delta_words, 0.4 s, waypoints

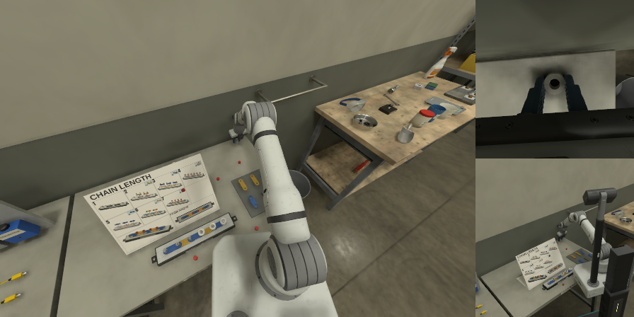R -9 758 796, -12 96 25, 89 -1 45, 26. Base. Camera 1635, 0 77 64, 100 0 0

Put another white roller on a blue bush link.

R up 50 tipnear 1 close 6 B500500499
